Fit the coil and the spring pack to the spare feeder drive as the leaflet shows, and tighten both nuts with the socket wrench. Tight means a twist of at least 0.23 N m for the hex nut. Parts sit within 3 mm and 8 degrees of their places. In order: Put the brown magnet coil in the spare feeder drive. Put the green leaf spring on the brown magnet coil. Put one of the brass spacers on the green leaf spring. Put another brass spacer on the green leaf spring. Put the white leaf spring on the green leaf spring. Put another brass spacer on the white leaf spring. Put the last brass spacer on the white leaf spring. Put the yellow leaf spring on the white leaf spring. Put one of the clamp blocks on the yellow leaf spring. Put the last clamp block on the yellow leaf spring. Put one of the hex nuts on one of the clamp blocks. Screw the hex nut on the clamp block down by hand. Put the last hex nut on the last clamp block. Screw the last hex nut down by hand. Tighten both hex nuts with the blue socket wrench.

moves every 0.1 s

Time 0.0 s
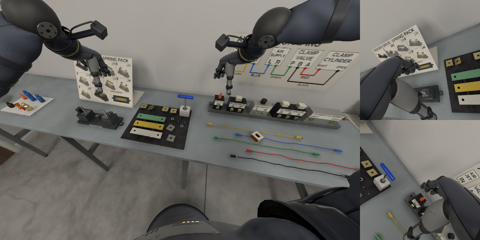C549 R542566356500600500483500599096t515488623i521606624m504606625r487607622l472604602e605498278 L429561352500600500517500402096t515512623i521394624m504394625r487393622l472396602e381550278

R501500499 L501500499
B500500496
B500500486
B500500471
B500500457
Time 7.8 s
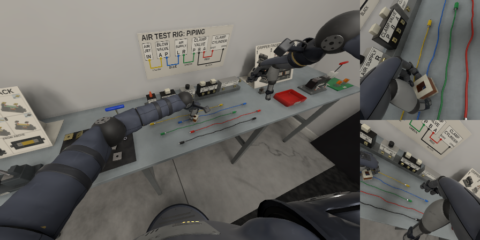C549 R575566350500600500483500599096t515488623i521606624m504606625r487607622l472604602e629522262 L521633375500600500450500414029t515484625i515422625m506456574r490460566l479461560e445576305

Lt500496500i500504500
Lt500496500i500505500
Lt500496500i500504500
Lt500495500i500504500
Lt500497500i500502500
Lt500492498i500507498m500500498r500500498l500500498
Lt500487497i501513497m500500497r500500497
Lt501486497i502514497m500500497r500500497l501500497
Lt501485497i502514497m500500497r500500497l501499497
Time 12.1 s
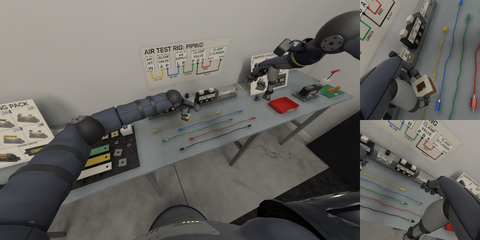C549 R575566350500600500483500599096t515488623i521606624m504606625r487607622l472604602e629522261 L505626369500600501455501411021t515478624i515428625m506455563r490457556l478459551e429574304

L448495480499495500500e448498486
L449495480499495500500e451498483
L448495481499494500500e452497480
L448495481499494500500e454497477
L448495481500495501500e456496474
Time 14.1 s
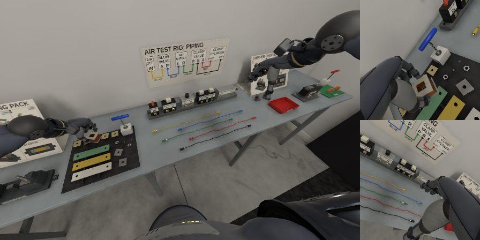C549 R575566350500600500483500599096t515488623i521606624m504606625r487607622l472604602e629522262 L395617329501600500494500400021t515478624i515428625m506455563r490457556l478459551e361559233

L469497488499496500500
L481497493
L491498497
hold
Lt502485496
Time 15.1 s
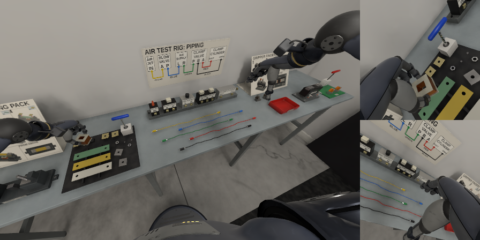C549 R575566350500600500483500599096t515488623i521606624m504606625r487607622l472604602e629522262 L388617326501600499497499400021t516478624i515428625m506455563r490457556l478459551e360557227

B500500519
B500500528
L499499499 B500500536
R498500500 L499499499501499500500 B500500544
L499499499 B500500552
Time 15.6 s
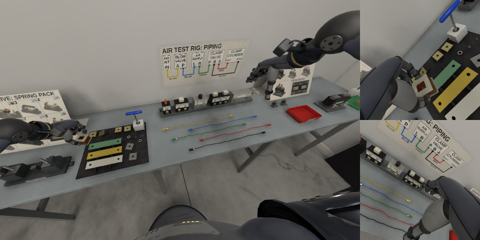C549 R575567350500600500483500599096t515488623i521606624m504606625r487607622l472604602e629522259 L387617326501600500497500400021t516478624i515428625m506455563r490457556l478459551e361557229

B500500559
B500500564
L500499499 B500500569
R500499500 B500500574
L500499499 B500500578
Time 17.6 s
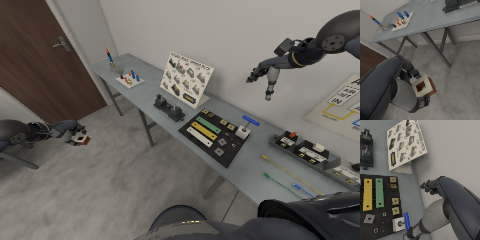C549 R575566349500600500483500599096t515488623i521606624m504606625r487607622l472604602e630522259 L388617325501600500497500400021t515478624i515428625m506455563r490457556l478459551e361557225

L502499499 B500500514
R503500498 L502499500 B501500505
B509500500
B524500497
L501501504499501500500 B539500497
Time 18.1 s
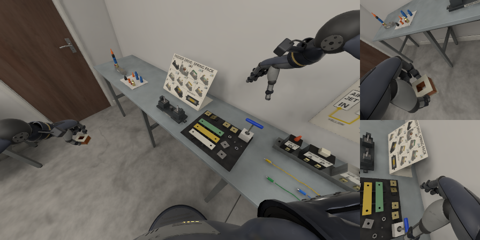C548 R575566350500600501483499599096t515488623i521606624m504606625r487607622l472604602e628522262 L387616327500600501497501400021t515478624i515428625m506455563r490457556l478459551e360557227

R499504508 B549500498
B555500499
B555500499
B549500499
B537500499
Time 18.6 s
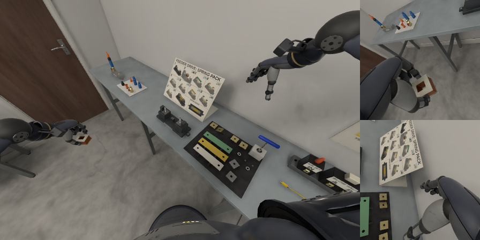C549 R575567349500600499483501599096t515488623i521606624m504606625r487607622l472604602e629522259 L388617326501600500497500400021t515478624i515428625m506455563r490457556l478459551e361557223

B523500500
B508500499
B501500492
B499500480
B499500467
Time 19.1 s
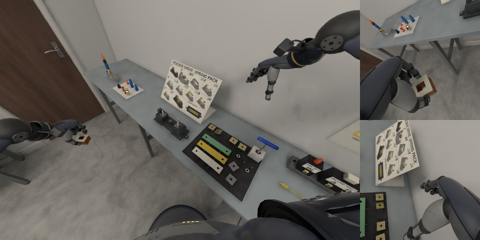C549 R575566350500600500483500599096t515488623i521606624m504606625r487607622l472604602e628522264 L388617326501600500497500400021t515478624i515428625m506455563r490457556l478459551e361557226

R502502502 L502499503 B499500456
B500500447
R502500499 B501500438
L501499499t502486497i501514497 B500500431
R501499498 B500500426
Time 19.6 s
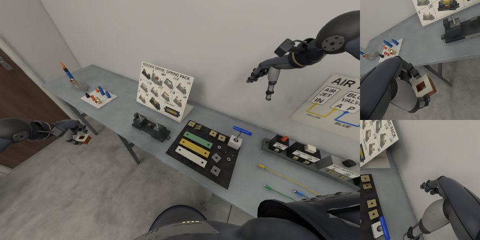C549 R576566349500600500483500599096t515488623i521606624m504606625r487607622l472604602e628523265 L388617326501600500497500400021t516478624i515428625m506455563r490457556l478459551e360557223

L501499500 B500500424
R501500500 B500500422
B500500422
B500500424
B500500429
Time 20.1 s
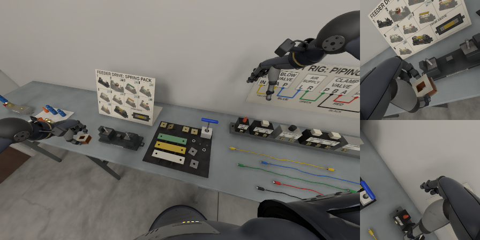C549 R576566349500600500483500599096t515488623i521606624m504606625r487607622l472604602e628523265 L388617327501600500497500400021t516478624i515428625m506455563r490457556l478459551e360557223

B500500435
B500500443
R499500500 L499499499 B500500453
B500500463
R499499500 Lt500486497 B500500474
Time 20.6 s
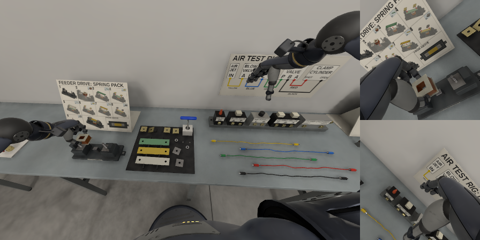C549 R576567349500600500483500599096t515488623i521606624m504606625r487607622l472604602e628523263 L388617326501600500497500400021t516478624i515428625m506455563r490457556l478459551e360557225

R499499500 L499499499 B500500486
R498500500 L499499498
hold
hold
hold
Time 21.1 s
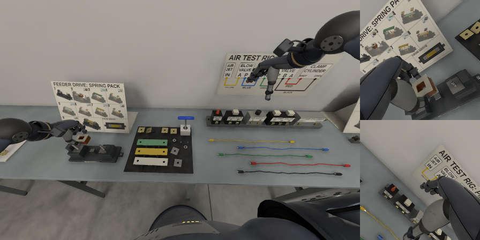C549 R575566350500600500483500599096t515488623i521606624m504606625r487607622l472604602e629522262 L388617326501600500497500400021t516478624i515428625m506455563r490457556l478459551e361557226

hold
L500495500
L498495499
L496512499500499500500
L494532499
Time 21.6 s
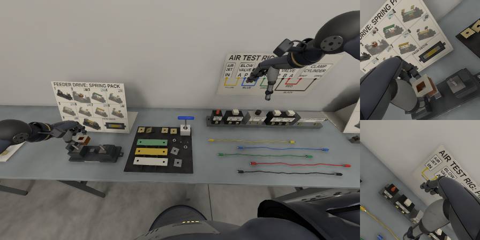C549 R575566350500600500483500599096t515488623i521606624m504606625r487607622l472604602e629522262 L387618326501600500497500400021t516478624i515428625m506455563r490457556l478459551e360557226

L494542499500499500500
L494540499500499500500
L496531499t499486497i502515497
L499519500
L501508499
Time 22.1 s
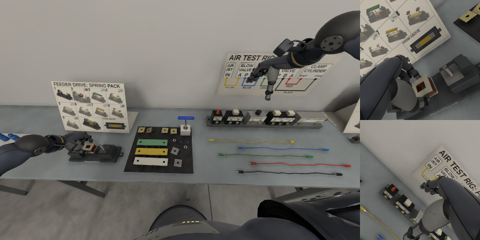C549 R575566350500600500483500599096t515488623i521606624m504606625r487607622l472604602e629522262 L384637326501600499498499400021t514478624i515428625m506455563r490457556l478459551e361561229

L500502499
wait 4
L501499500
hold
L501499500
hold
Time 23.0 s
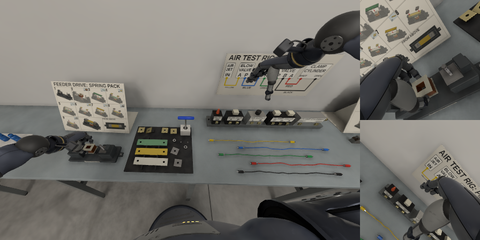C549 R575566350500600500483500599096t515488623i521606624m504606625r487607622l472604602e629522262 L384637326501600500498500400021t514478624i515428625m506455563r490457556l478459551e361561229

hold
L500500500501500499500
L500502500t502486498
L500503500501499500500
L500503500
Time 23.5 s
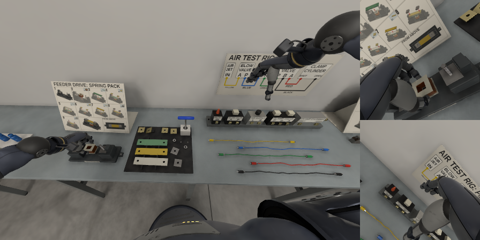C549 R575566350500600500483500599096t515488623i521606624m504606625r487607622l472604602e629522262 L384638326501600501499501400022t515478625i515429625m506455563r490457556l478459551e361562229

L500503500500500500500
L500502500
L501501500
hold
hold
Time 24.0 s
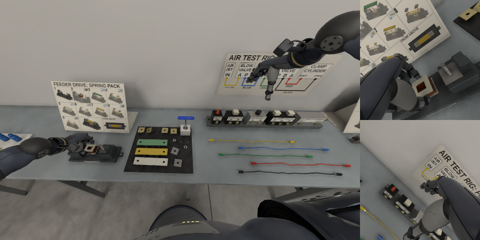C549 R575566350500600500483500599096t515488623i521606624m504606625r487607622l472604602e629522262 L384639326501600501499501400022t515478625i515429625m506455563r490457556l478459551e361562230

hold
L500503500
L500508500
L500512499
L500513500
L500511500
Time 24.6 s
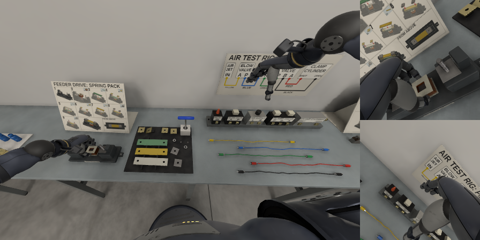C549 R575566350500600500483500599096t515488623i521606624m504606625r487607622l472604602e629522262 L384644326501600501499501400022t515478625i515429625m506455563r490457556l478459551e361564231

L500508500t501489498i502511498
L500504499t500496499i500504499
Lt500501500i500499500
Lt500502500i500498500
Lt500503500i500497500
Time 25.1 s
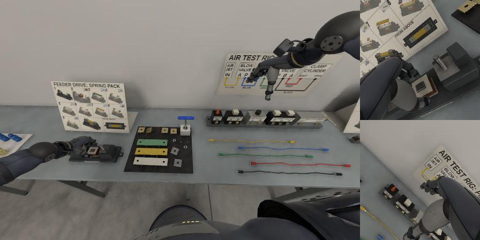C549 R575567350500600500483500599096t515488623i521606624m504606625r487607622l472604602e629522262 L384646326501600501499501400025t515480625i515426625m506455563r490457556l478459551e361565232

L500500500t500504500i500496500
Lt500510500i500491500m500501505r500502504l500500503
Lt500508500i500493500m500502507r500501504l500501503
Lm500502507r500502507l501502506
Lt500501500m500500506l500501503
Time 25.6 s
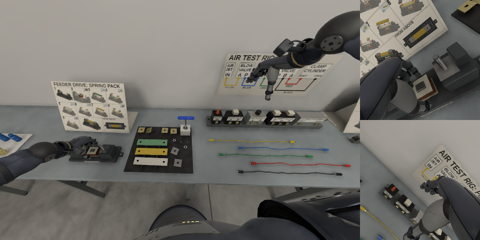C549 R575567350500600500483500599096t515488623i521606624m504606625r487607622l472604602e629522262 L384646326501600501499501400037t514489625i515418625m506457570r490459561l478460556e361565232

Lm500500505r500500504l500500503
Lr500500502l500500502
Lr500500502
hold
Lr500500502l501500501
L500499500t500497499i500504500l501501501
L500493500t500496499i500505500
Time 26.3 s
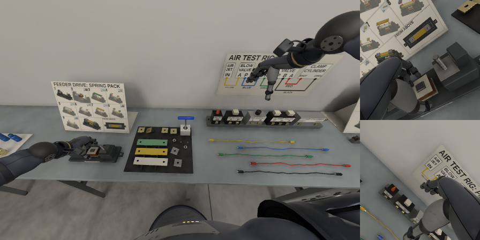C549 R575566350500600500483500599096t515488623i521606624m504606625r487607622l472604602e629522262 L384646326501600501499501400036t515489625i515418625m506457574r490459566l479460559e361565232

L501486500t500496500i500505500
L504478500t500496500i500504500
L509472502i501504500r500500499
L520469504i500501500r500501500
L531469507t501497500i501504500
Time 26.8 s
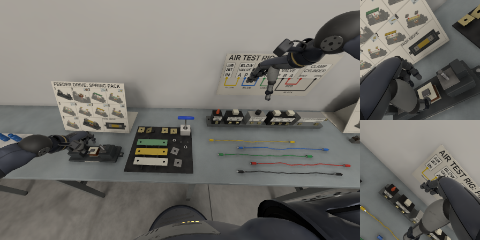C549 R575566350500600500483500599096t515488623i521606624m504606625r487607622l472604602e629522262 L389634327501600501499501400027t515483624i515425625m506457574r490459566l479461559e361562230

L540473509t500499500i500499500e501500516
L545479510501501500500e502501522
L549493510
L550506510
L551513511500500500500
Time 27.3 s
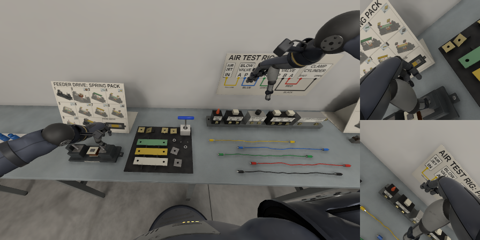C549 R575566350500600500483500599096t515488623i521606624m504606625r487607622l472604602e628522262 L413627332501600502498502400026t515482624i515424625m506457574r490460566l479461559e363565243

L551514512501500501500
L551513511
L551513510
L551513510e525520539
L551513511501501500500e528519538
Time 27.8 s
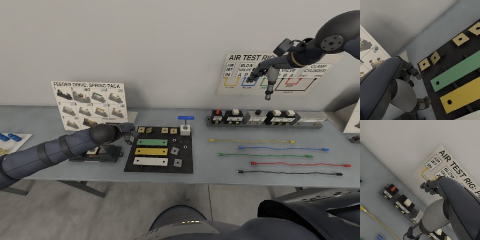C549 R575566350500600500483500599096t515488623i521606624m504606625r487607622l472604602e629522262 L440634338500600502498502400026t515482624i515424625m506457574r490460566l479461559e374577264

L548513511e531519535
L543514509e530518529
L529513506e522514518
L514513502e512510508
L504509500
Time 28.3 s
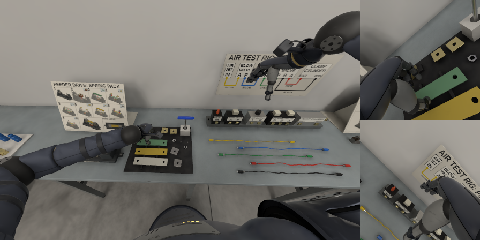C549 R575567350500600500483500599096t515488623i521606624m504606625r487607622l472604602e628522261 L459642342500600503497503400026t515482624i515424625m506457574r490460566l479461559e386585277

hold
hold
hold
L500505500
L500511500
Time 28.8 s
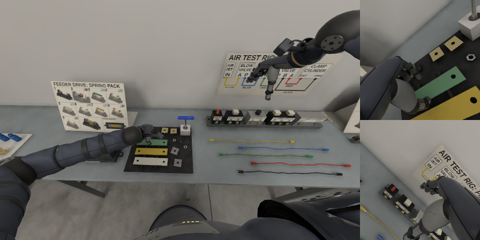C549 R575566350500600500483500599096t515488623i521606624m504606625r487607622l472604602e628522262 L459643342500600503497503400026t515482624i515424625m506457574r490460566l479461559e387586277

L500515500
L500515500
L500513500
L500509501
hold
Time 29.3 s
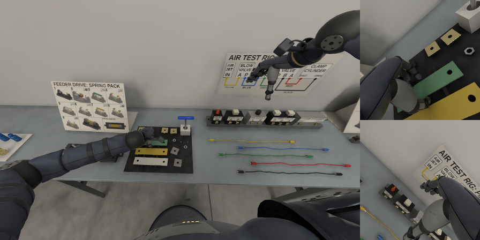C549 R575566350500600500483500599096t515488623i521606624m504606625r487607622l472604602e629522262 L459650342500600503497503400026t515482624i515424625m506457574r490460566l479461559e388589276

hold
L500500500t500496500i500504500
Li500505500
Lt500496500
Lt500496500i500505500
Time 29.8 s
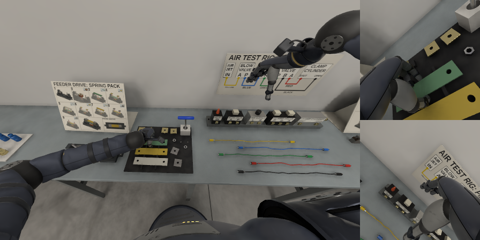C549 R575566350500600500483500599096t515488623i521606624m504606625r487607622l472604602e629522262 L459650342500600503497503400021t515478624i515428626m506457574r490460566l479461559e388590276

Lt500499500i500502500
Lt500495499i500506499m500500499r500499499l500499499
Lt501490498i501510498m500500497r500500497l500500497
Lt501489498i501511498
Lt501488498i501512498m500500497r500500497l501500497
Lm500500497r500500497l501499497
Lm500500497r500500497
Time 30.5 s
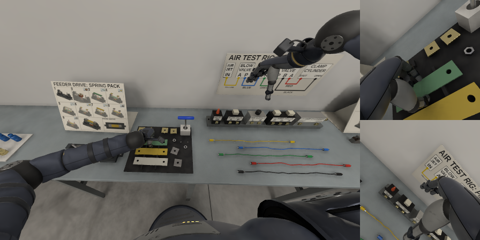C549 R575566350500600500483500599096t515488623i521606624m504606625r487607622l472604602e629522262 L459650342500600503497503400019t515477624i515429626m506457569r490460562l479460555e388590276

Li502512497m500500497r500500497l500500498
Lm500500497r500500497l500500498
hold
Lm500500497r500499498l500499498
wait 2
Lm500499498r499499499l500499499
L499501499
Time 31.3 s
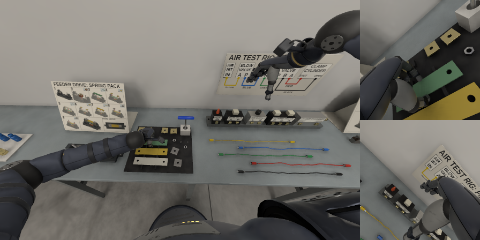C549 R575566350500600500483500599096t515488623i521606624m504606625r487607622l472604602e629522262 L459650342500600503497503400020t515478624i516430625m507456564r490459557l478459551e388590276

hold
Lr500499499
hold
L500500500
L499496500
L497488499
L490482498
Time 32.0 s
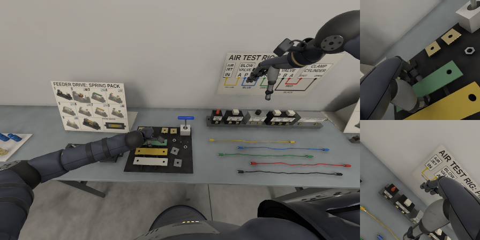C549 R575566350500600500483500599096t515488623i521606624m504606625r487607622l472604602e629522262 L459648342500600503497503400020t515478624i516430625m507455563r490458556l478459551e387589276

L478480495e481483489
L465479492e474478480
L455479490e469476471
L451479489e469475466
L450479489e471474463
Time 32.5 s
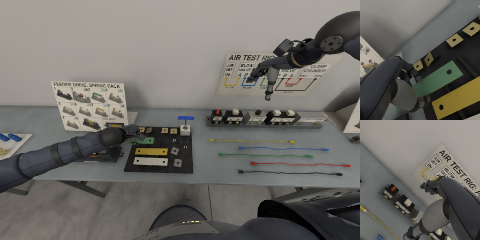C549 R575567350500600500483500599096t515488623i521606624m504606625r487607622l472604602e629522262 L442639338500600504497504400020t515478624i516430625m507455563r490458556l478459551e374578264

L450478489
L450479489500499500500
L449480489
L448483489
L447487489
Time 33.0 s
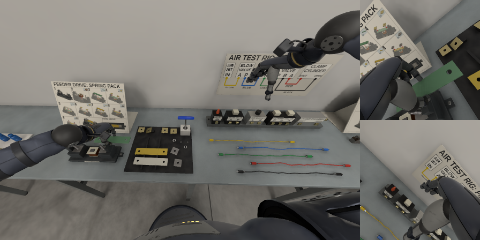C549 R575566350500600500483500599096t515488623i521606624m504606625r487607622l472604602e629522262 L412627332500600504498504400020t515478624i516430625m507455563r490458556l478459551e363565242

L447491488
L448495488
L450498489
L461504492500499500500
L479510496
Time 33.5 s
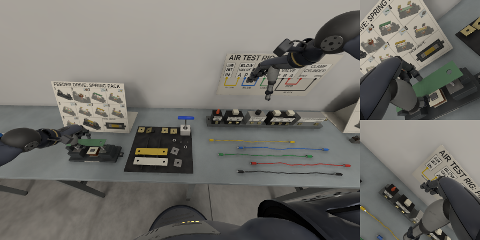C549 R575566350500600500483500599096t515488623i521606624m504606625r487607622l472604602e629522262 L386625326501600504499504400020t515478624i516430625m507455563r490458556l478459551e361559226

L492511498
hold
hold
hold
hold
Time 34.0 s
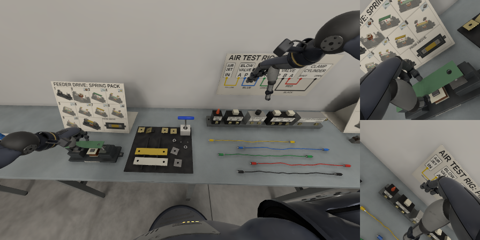C549 R575566350500600500483500599096t515488623i521606624m504606625r487607622l472604602e629522262 L384628326500600504499504400020t515478624i516430625m507455563r490458556l478459551e360559226

L501501501
L501502501
L500503501
L500502500
L500501499500499501500
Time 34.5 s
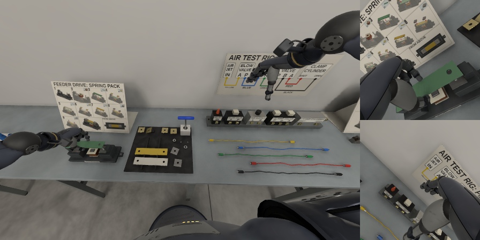C549 R575566350500600500483500599096t515488623i521606624m504606625r487607622l472604602e629522262 L384629326500600504499504400020t515478624i516430625m507455563r490458556l478459551e361559226

L500501499
L500501500500501500500
L500501501500502500500
L500501500500500500500
L500501500500498500500
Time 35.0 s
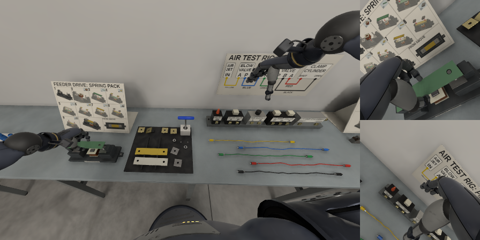C549 R575566350500600500483500599096t515488623i521606624m504606625r487607622l472604602e629522262 L384629326500600504499504400020t515478624i516430625m507455563r490458556l478459551e361559226

L500501499500499500500
L500501500500502500500
L500501500
L500501500500500500500
hold
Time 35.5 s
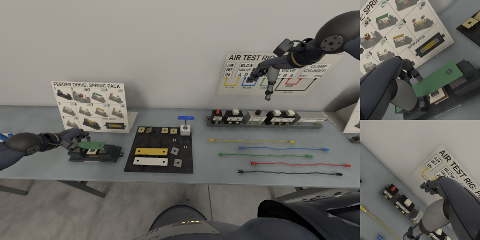C549 R575566350500600500483500599096t515488623i521606624m504606625r487607622l472604602e629522262 L384630326500600504498504400020t515478624i516430625m507455563r490458556l478459551e361560227

hold
hold
L500506500
L500512500
L500516500
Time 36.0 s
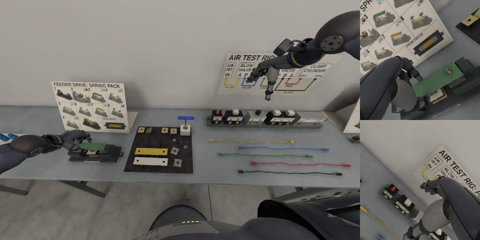C549 R575566350500600500483500599096t515488623i521606624m504606625r487607622l472604602e629522262 L384634326500600503498503400020t515478624i516430625m507455563r490458556l478459551e361560227

L500517500
L500515500
L500511500t501491498i500508498r500499500
L500505500t500497500i500503500
Lt500501500i500499500r500501500
